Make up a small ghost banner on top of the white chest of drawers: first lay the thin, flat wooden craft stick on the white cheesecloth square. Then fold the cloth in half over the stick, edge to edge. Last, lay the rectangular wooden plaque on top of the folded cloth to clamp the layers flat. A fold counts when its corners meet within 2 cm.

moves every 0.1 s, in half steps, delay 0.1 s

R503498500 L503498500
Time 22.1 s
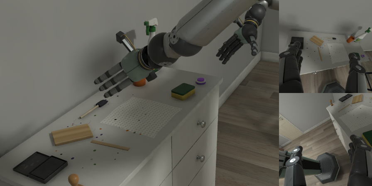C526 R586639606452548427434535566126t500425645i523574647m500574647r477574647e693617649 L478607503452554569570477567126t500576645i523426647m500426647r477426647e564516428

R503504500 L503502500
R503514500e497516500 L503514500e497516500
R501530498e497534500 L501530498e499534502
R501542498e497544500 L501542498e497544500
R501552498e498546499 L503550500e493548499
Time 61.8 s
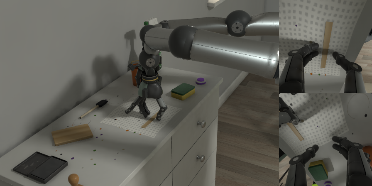C526 R500676613499600499442500582038t500472645i523527647m500527647r477602629e586608602 L499686577499600500586501450038t500529645i523473647m500473647r477404635e526589511

Re501508498 Lr500496496
hold
Lr500495496
hold
hold
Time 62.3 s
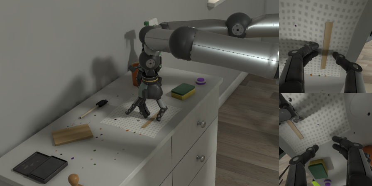C526 R501677613500600500442500581038t500472645i523527647m500527647r477602629e586608602 L499686577499600500586501450038t500529645i523473647m500473647r477403634e526590511

Li500499500m500499500r500496496
L504506498r500496497
L507506498
L512504495
L522504492
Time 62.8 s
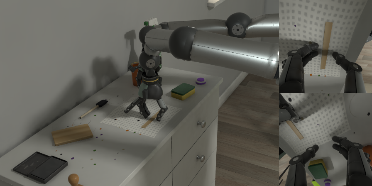C526 R501677613500600500442500581038t500472645i523527647m500527647r477602629e586608602 L500686576499600500586501450038t500528645i523473646m500472646r477398630e526589510

L527504489
L532504487t500502501
L534504487
L534504487
L533504486t500503501m500501501
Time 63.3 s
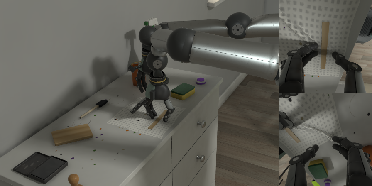C526 R501677613500600500442500581038t500472645i523527647m500527647r477602629e586608602 L508686574499600501586501450037t500527645i523472646m500472646r477397629e524589505

L534504487
L533504489t500504501i500501501
L527504489i500501500
L521502491t500504501m500501500
L512490495
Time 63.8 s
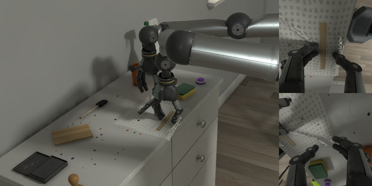C526 R501677613500600500442500581038t500472645i523527647m500527647r477602629e586608602 L515686571499600500586501450038t500529645i523473647m500473647r477397629e523589501

L505478497
L503470500t500500499e505478504
R508496499 L503474500t500498499e505480504
L503484500e502496504
hold
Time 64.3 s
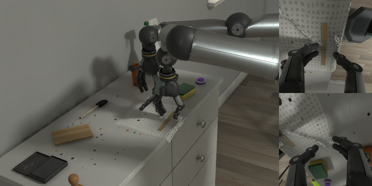C526 R501676613500600500442500581038t500472645i523527647m500527647r477602629e586608602 L515680571499600500586501450039t500530645i523473647m500473647r477397629e523585501

L503498500
hold
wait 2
L502498501
L499498502
hold
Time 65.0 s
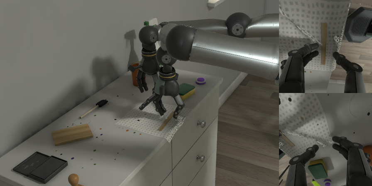C526 R501676613500600500442500581038t500472645i523527647m500527647r477602629e586608602 L515680571499600500586501450039t500529645i523473647m500473647r477397629e523585501

hold
L493496499500498500500
L480492499500494500500
L463488500500490500500
L448486500500488500500
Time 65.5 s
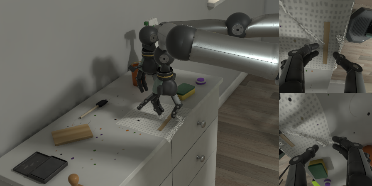C526 R501676613500600500442500581038t500472645i523527647m500527647r477602629e586608602 L511679571500600500588500452039t500529645i523473647m500473647r477397629e524585501

L439486498500486500500
L434488497500484500500
L433490498499482502500
L433492498500482503500
L433496498502484501500
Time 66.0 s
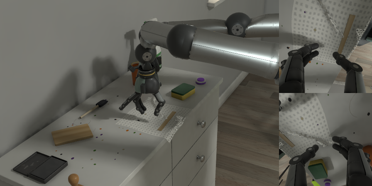C526 R501677613500600500442500581038t500472645i523527647m500527647r477602629e586608602 L493676571500600500594500466038t500529645i523473647m500473647r477397629e525586507

L432502497500484500500
L438506500499484502500
L443508499499484502500e535534582
L459504496500488503500e537536568
L474496499500494503500e532534556
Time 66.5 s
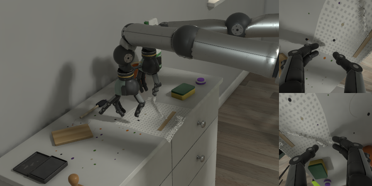C526 R500677613500600500442500581038t500472645i523527647m500527647r477602629e586608602 L475678571501600499598499480038t500529645i523473647m500473647r477397629e532594523

L491496498e521522534
Le507512516
hold
hold
hold
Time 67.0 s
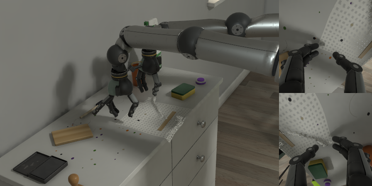C526 R501676613500600500442500581038t500472645i523527647m500527647r477602629e586608602 L472678571500600500598500482038t500529645i523473647m500473647r477397629e534596527

hold
R508502499t500501500i500499500m500499500e500514497 L508502496
R510506498500502500500e503524500 L508506496502498501500
R510514498500504500500e503530500 L508512496e494504492
R513520498499504502500e504532501 L510516495e494506492
R513524498500504500500 L508518496500500503500e495510496
